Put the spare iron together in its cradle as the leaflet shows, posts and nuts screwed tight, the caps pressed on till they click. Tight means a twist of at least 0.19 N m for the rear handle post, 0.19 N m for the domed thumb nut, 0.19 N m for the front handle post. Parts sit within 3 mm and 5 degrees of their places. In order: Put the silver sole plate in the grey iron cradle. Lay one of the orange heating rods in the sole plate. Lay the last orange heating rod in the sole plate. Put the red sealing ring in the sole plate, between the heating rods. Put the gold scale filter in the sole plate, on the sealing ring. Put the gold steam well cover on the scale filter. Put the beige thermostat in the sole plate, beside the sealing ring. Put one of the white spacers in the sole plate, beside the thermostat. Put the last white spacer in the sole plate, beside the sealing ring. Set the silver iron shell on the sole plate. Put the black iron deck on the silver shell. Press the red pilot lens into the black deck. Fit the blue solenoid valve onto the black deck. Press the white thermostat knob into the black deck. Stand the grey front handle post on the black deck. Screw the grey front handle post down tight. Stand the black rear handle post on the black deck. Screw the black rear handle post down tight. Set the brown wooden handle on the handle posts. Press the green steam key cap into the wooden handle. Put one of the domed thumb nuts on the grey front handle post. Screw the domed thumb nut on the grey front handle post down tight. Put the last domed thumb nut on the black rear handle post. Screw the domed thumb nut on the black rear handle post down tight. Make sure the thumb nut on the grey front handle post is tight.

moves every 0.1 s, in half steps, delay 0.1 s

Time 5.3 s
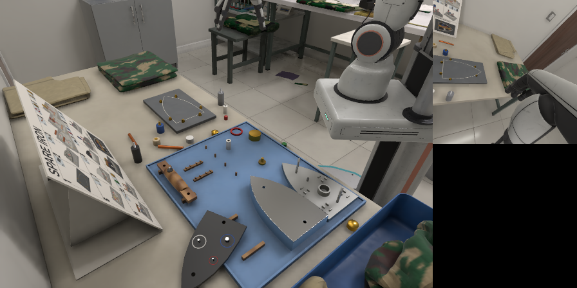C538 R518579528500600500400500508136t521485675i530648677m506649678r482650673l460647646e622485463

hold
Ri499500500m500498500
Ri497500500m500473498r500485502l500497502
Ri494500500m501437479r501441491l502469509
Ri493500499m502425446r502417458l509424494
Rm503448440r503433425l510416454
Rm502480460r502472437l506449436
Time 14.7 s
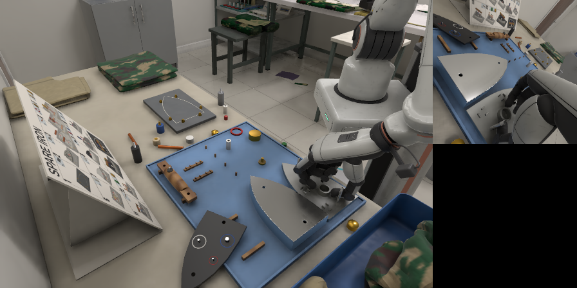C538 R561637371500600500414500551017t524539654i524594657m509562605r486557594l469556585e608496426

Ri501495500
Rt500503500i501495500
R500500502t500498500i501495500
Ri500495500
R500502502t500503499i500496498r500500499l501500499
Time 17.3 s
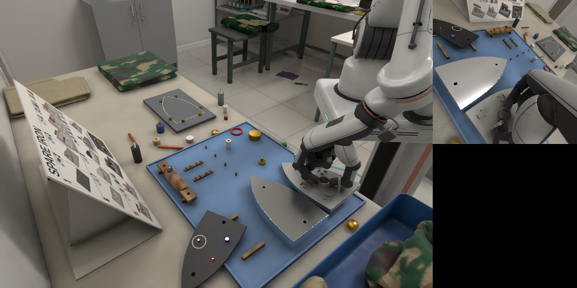C538 R560630372515597479416524549011t524543654i525586657m509564589r486561579l469559572e609488446

R485456523471500479500
R483458523473500481500
R485448517482502489500
R487436511
R479434521
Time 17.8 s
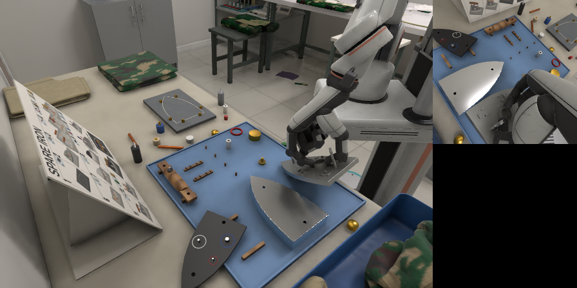C538 R557617376529586458422547542010t524544654i525587657m509564589r486561579l469559572e614485463

R462440540
R450454554
R443468560i504481490
R441480564
R439486565504500502500
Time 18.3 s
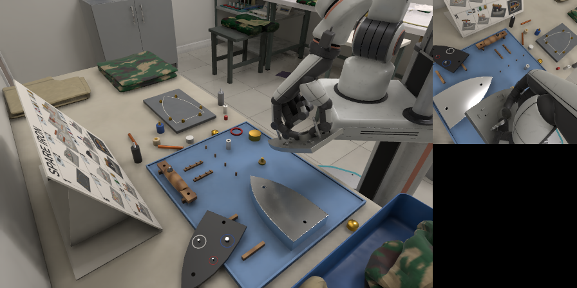C538 R545605388530586458422547541010t524544654i526587657m509564589r486561579l469559572e619485470

R439490565
R439494565
R439496565
R439496563
R439494563
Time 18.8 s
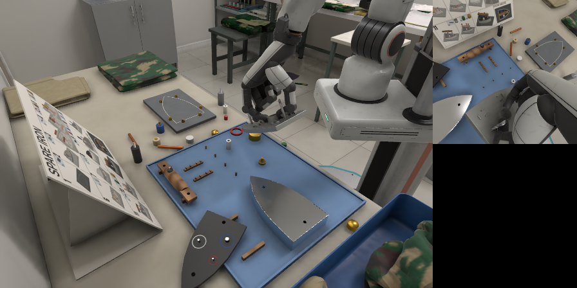C538 R528604406530586459422547542010t524544654i526587657m509564589r486561579l469559572e617485467

R439494563504500504500
R439492565
R439494565
R439494565502502504500
R439496567
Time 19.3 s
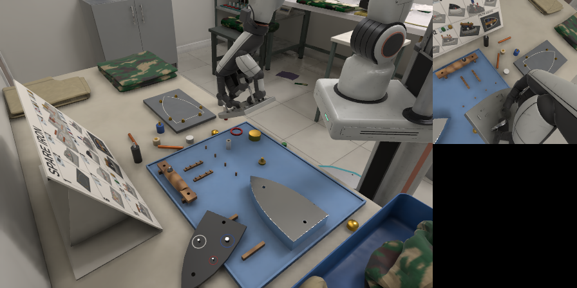C538 R511604423529587459422546542010t524544654i526587657m509564589r486561579l469559572e609486465

R439494565
R441494564
R439494565
R441494566
R441494566504502504500
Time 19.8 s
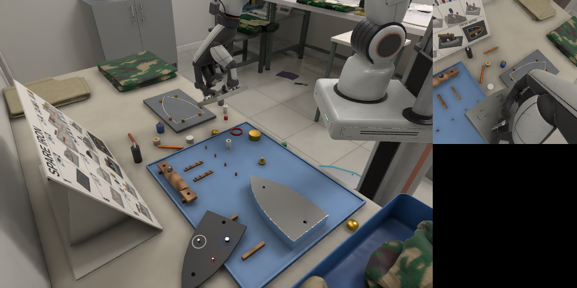C538 R494604441529587459421546542010t524544654i526587657m509564589r486561579l469559572e596488466

R441494564
R441494562
R439494561
R443496562
R443500566
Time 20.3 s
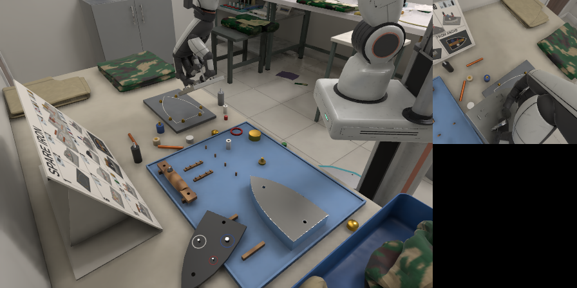C538 R477604458528587460421545543010t524544654i526587657m509564589r486561579l469559572e582492470

R443506564502500504500
R443514564
R449526558
R456538550
R473542531
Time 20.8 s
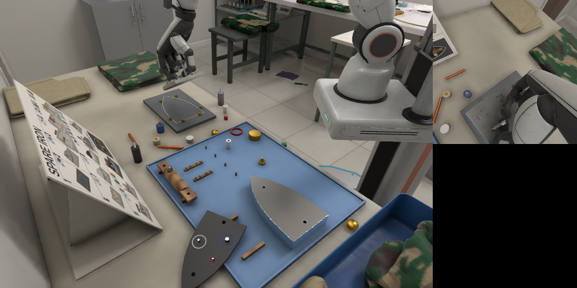C538 R462609475528588460421544542010t524544654i526587657m509564589r486561579l469559572e567501476

R487538513
R498520502
Rt504517493
hold
hold
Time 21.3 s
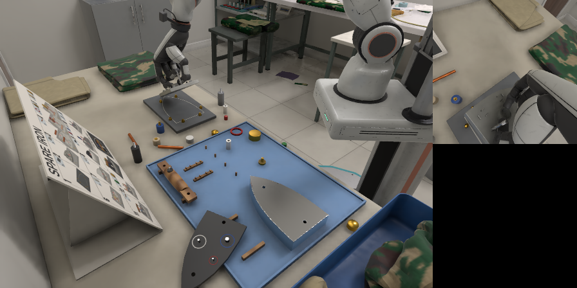C538 R459617478527588460421544543010t524544654i526587657m509564589r486561579l469559572e564503477

R502494500502500502500
hold
R500494502504502502500
R498492506510506500500
R498490506512506501500
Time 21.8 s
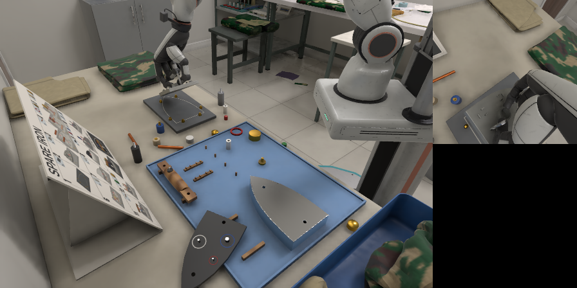C538 R459617478526589462421542545010t525544654i526586657m509564589r486561579l469559572e565503476

R500494502510504502500
R504502498508502504500
R504506496506500506500
R504504496506500506500
R506504496506500504500
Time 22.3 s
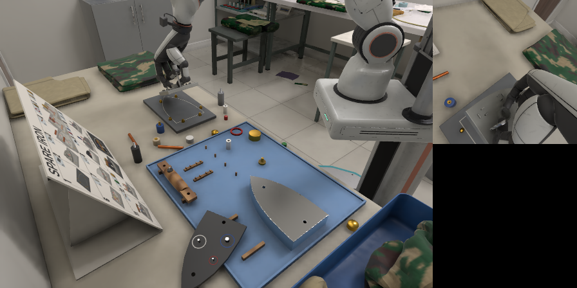C538 R459618478522592468421536550010t525544655i526586657m509564589r486561579l469559572e566501474

R504502496506500504500
R504504496508500504500
R504504496508500504500
R506504496506500506500
R504504498506500506500
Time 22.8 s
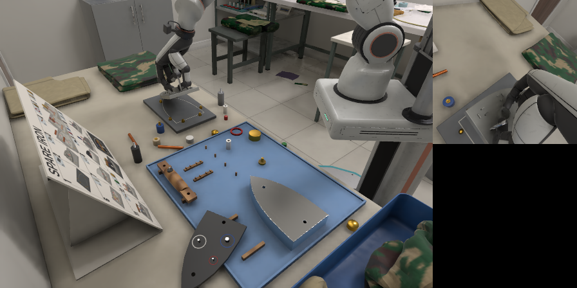C538 R459621477519595474420530552010t525544655i526586657m509564589r486561579l469559572e568500472

R504502496508500504500
R504504496508500504500
R504504496508500506500
R506504496508500506500
R506502496508500506500
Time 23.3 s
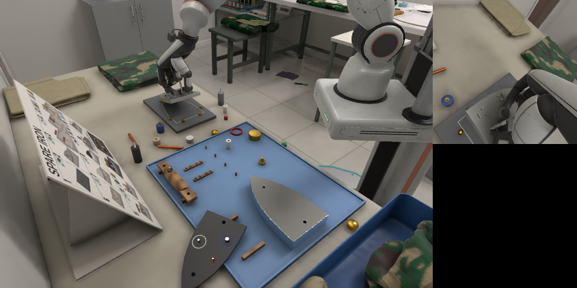C538 R460624476514597480419523554010t525544655i526586657m509564589r486561579l469559572e569499470

R506504496508500506500
R504506496508500506500
R504506496508498506500
R504504496508500506500
R506504498508500504500
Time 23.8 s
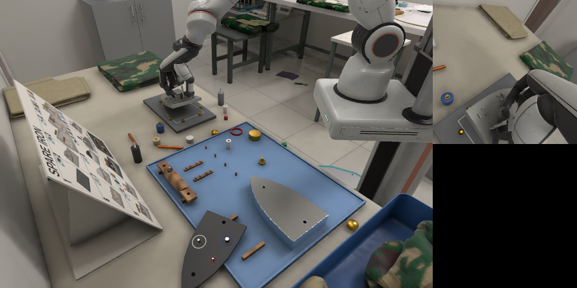C538 R461627476509599487418515555010t525544655i526586657m509564589r486561579l469559572e570499468

R506504496508500504500
R504504496508500506500
R504504498508500506500
R504504498508500506500
R504504496508500506500
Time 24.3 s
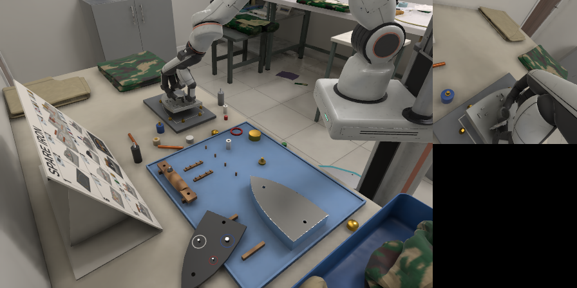C538 R461630475505600493417507556010t525544655i526586657m509564589r486561579l469559572e570499467

R504504496508500506500
R504504498508500506500
R504506498508500506500
R504506498508500506500
R504506498508500506500
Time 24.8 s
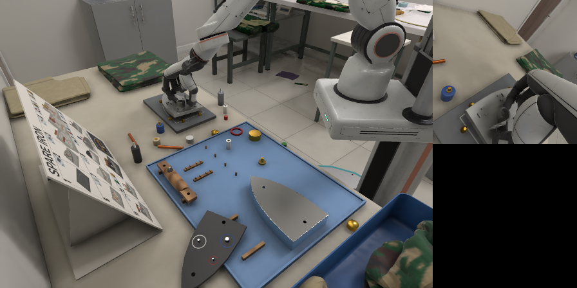C538 R461633474499600500417499556010t526543655i526586657m509564589r486561579l469559572e569499465

R504506498508500504500
R504504498506500504500
R504504498
R502506498
R500506500
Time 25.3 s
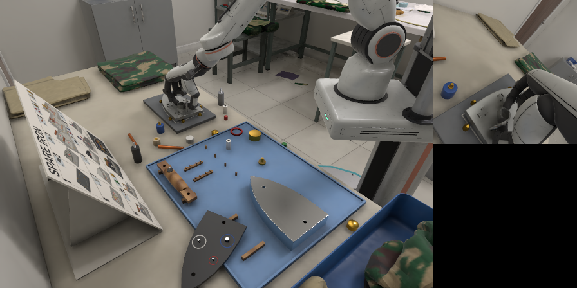C538 R462635474496600505417494556011t525543655i526586657m509564589r486561579l469559572e568500463

R502494500
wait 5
R502498500t502516494i502484491
Rt501507497i501492496
Rt500499500i501500500
R502498502i501501500
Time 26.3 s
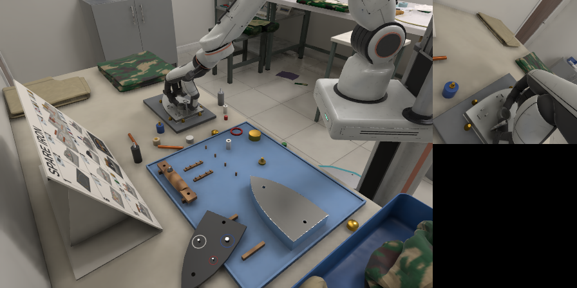C538 R462635474496600505417494555011t525543654i526586657m509564589r486561579l469559572e568500463

Rt500498500i500501500
Rt500498500i499502500
Rt500496500i499503499
Rt500495500i499507499m500498507r500498506l501497504
Rt500498500m500497510r500498505l501497508
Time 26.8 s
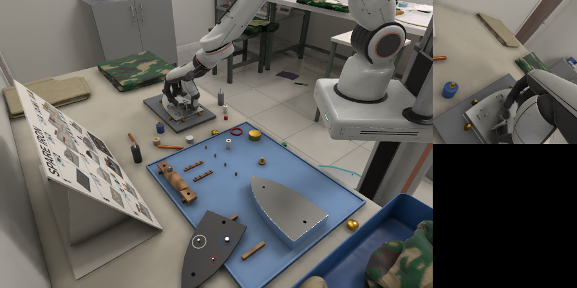C538 R462635474496600505417494555019t525537655i525592657m509563591r486560581l469558574e568500463

Rt500501500i499503500m500498511r500497509l501497507
Rm500500508l500500502
R502478500m500501506r500499507l500500502
R502450500r500500503l501500502
R494432492500490500500r500500503
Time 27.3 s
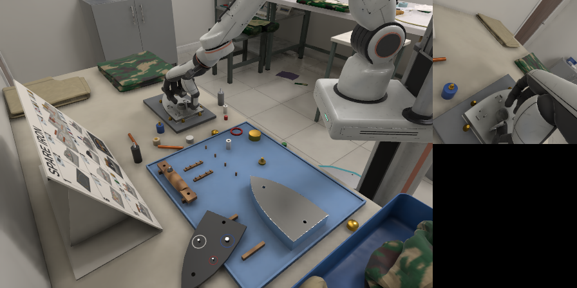C538 R462630474495600505417493556019t525538655i524595657m509562605r486557592l469556581e571498463

R487432481498474498500l501500503
R475442467498466498500
R466458454498466498500l500500502
R460476446498466498500
R456486442498464498500
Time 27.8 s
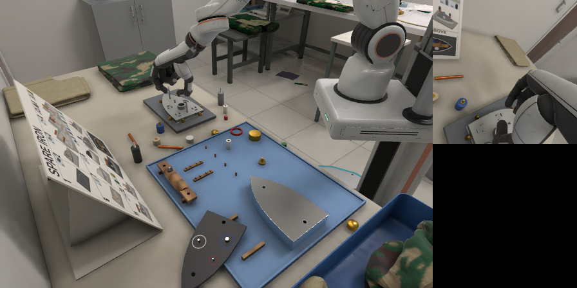C538 R454617464496600503405495529019t524538655i524595657m509562605r486557594l470555584e575496464

R456494442496464498500
R458498444496466500500
R460504446496468500500
R462508448498470500500
R462510448498470500500
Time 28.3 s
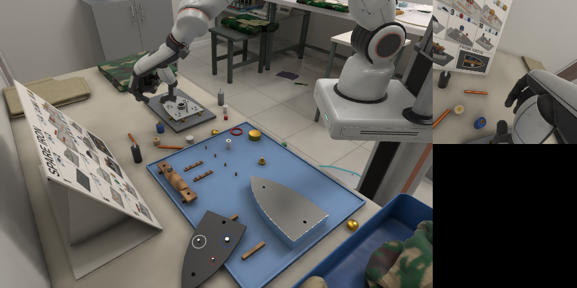C538 R443618448498600502400498498019t524538655i524595657m509562605r486557594l470555584e566502462

R462514446496468500500
R462520446496466500500
R462528448496466500500
R464536448496466500500
R468548455496464500500
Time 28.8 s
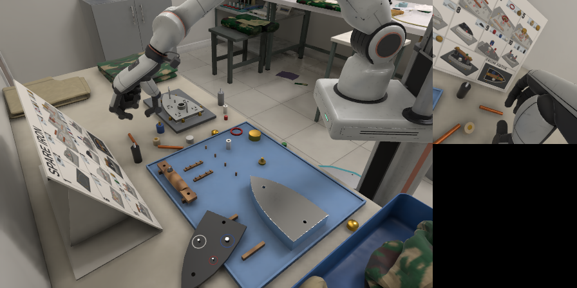C538 R432624433500600501406500466019t524538655i524595657m509562605r486557594l470555584e553513460

R475556465496468500500
R485556479496476500500
R494546492496484500500
R500524500
R502506502
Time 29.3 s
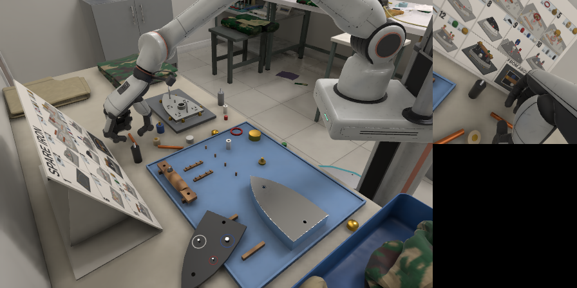C538 R428637428501600500415501448019t524538655i524595657m509562605r486557594l470555584e544524460

hold
R502500500500500500500
hold
hold
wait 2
R504498502
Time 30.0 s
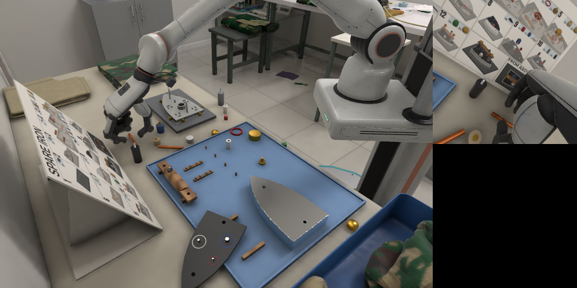C538 R428637428501600500415501448019t524538655i524595657m509562605r486557594l470555584e544524460

hold
hold
Ri500499500
R504498500t500505500i500495500
R504502500
R504504502i501494500
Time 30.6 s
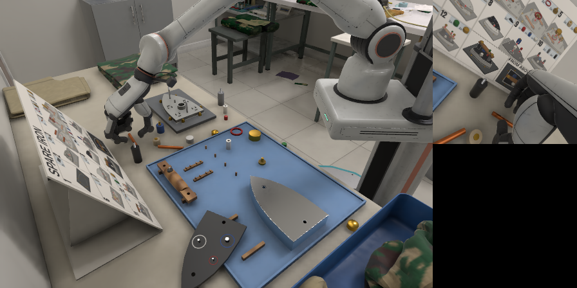C538 R428637428501600500415501448013t524542655i524591657m509562605r486557594l470555584e544524460

R504504502t500502500i501495500
R502504502
R502506500t500502500
R502508500t500498500
R502510500t500501499i500497498m500500499r500500499l500500499
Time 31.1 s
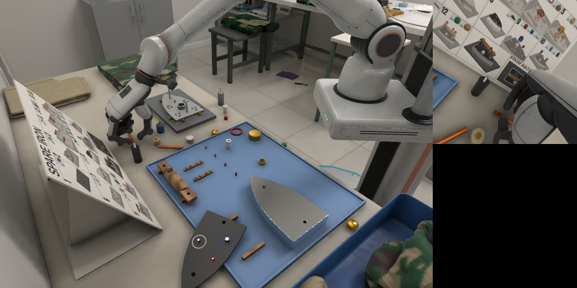C538 R428640428501600500415501448009t525544655i525587657m509562605r486557594l470555584e544525460

R502510502t500502500i500500499m500500501r499500500l501500500
R502508502t500503499i500498499m500500501
R502506502t500502501i500501501r500500501l500500501
R502504500
R500502500
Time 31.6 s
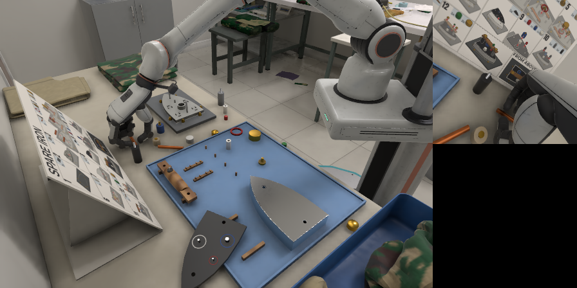C538 R429642428501600500415501448006t525547655i526586657m509562605r486557594l469555585e543526460

hold
R502502502i499501500
hold
Rt500500499
R502498502
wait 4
Ri500501501
Rt499505500i500496501
hold
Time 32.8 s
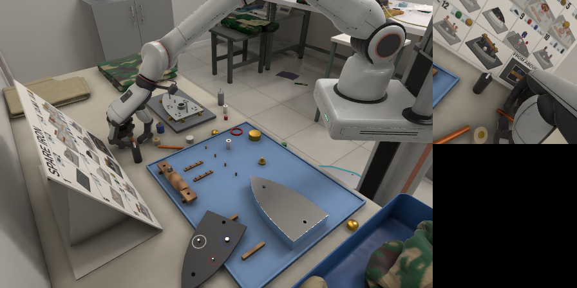C538 R428642428501600500415501448004t524548654i525586657m509562605r486557594l469555585e543526460

Rt500504500i501495500
Rt501503500i501495500
Ri500495500
Rt500503500i500495500
Rt500499500i500499500
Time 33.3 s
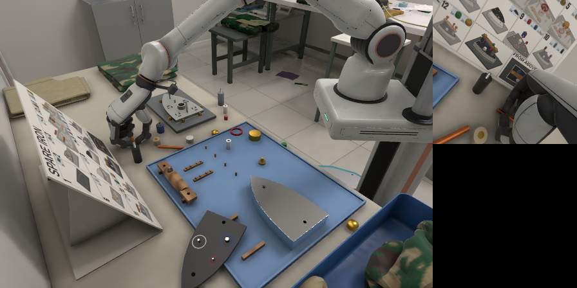C538 R428642428501600500415501448000t524553655i526579657m509562605r486557594l469555585e543526460

Rt500501499i500498499m500500498r500500497l501500498
Rt500502498i500498498m500499495r500500496l501501496
Rt501504498i501497498r500500496
Rm500500495r500500496l501501496
Rt500503499m500500495r500500496l501501497
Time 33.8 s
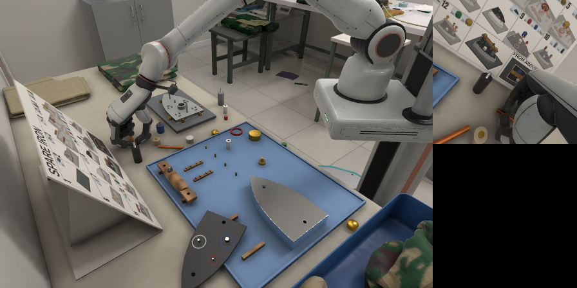C538 R428643428501600500415501448000t525553654i527578656m509561600r486557589l470557580e543526460

R502500500i500497499m500500496r500500496l500501497
Rm500500496r500501496l500501497
Rm500501496r500501496l500501497
hold
Rm500502498r499502498l500501498
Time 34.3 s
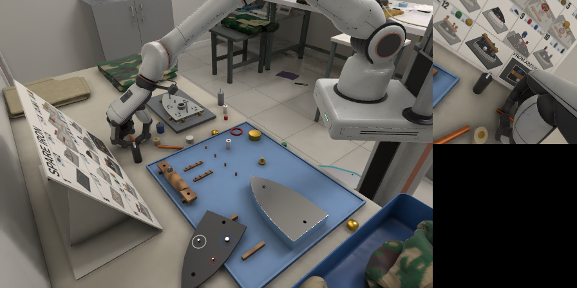C538 R428643428501600500415501448000t524553654i526578656m509563592r486558583l469559575e543526460

hold
hold
R504472502
R508444506
R517420521500498502500
R530418537
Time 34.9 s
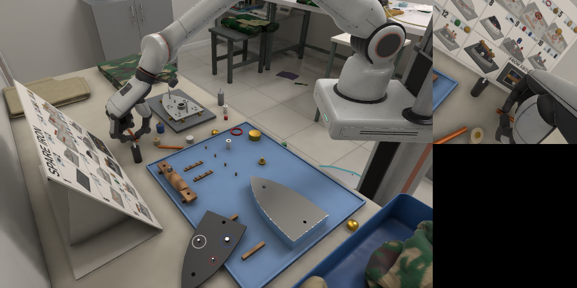C538 R430633429500600500415500447000t524553654i526578656m509564592r486559582l469559574e547520461

R546430556500496500500
R557448569500496498500
R563468577500496498500
R565482581500494498500
R567494581500494496500
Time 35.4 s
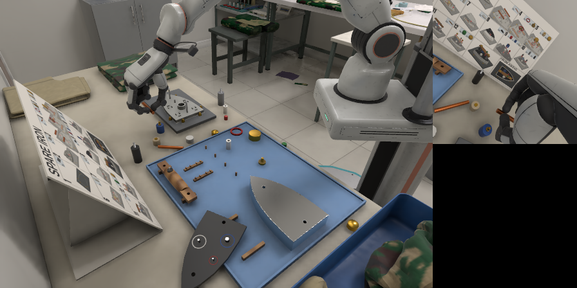C538 R445621447499600500417499444000t524553654i526578656m509564592r486559582l469559574e560506469

R567504579500496496500
R557524569500496496500
R546544556500496496500
R527552531
R511548513
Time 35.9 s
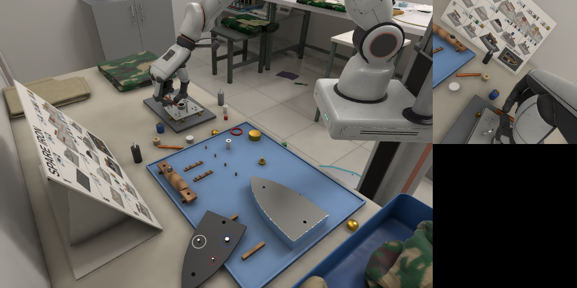C538 R458629463500600499419500442000t524553654i526578656m509564592r486559582l469559574e564503476

R504526502
hold
hold
hold
hold
R502500500
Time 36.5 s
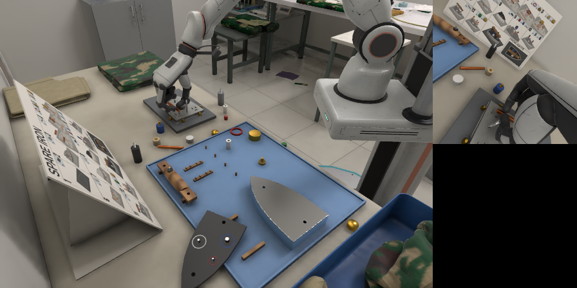C538 R458632464501600500419501442000t524553654i526578656m509564592r486559582l469559574e563504476

R500506498
R500508498
R502508500
R502506500500500502500
R502504500
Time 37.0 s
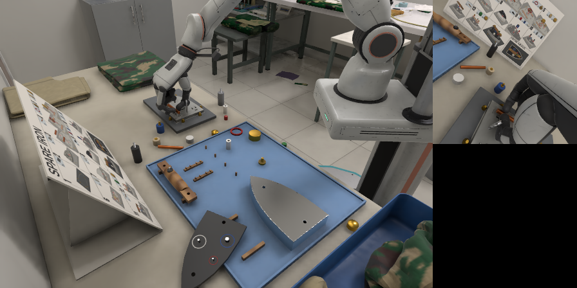C538 R458634463500600500419500442000t524553654i526578656m509564592r486559582l469559574e561505476

R502502500
R502504500
R502498500
hold
hold
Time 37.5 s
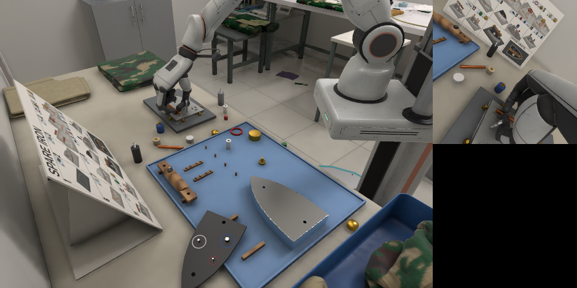C538 R458634463500600500419500442000t524553654i526578656m509564592r486559582l469559574e562505476

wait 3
Rr500501499
Rt500501500i500499500
Rt500499500i500501500r500499500
Rr500499501
Rt500498500i500502500
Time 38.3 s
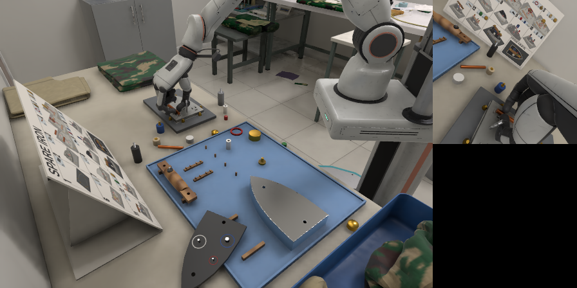C538 R458634463500600500419500442000t524552654i526578656m509564592r486559582l469559574e562505476

Rt500497500i499503500
Rt500497500i499504500
Rt500497500
R502496502i500501500
R502474500
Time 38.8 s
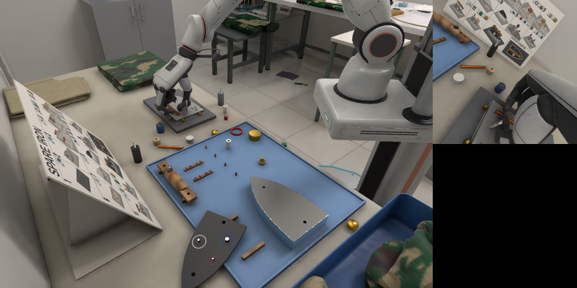C538 R458634463500600500419500442003t524549654i526583656m509564592r486559582l469559574e562505476

R502450500500502500500m500500501l500500501
R502444498500514500500t500501500i500501500m500499506r500499505l501498505
R502458494500526500500m500499508r500499506l500499504
R501468488500534500500m500500504r500499504l501498507
R499474486500536500500m499500503r500500503l501498505
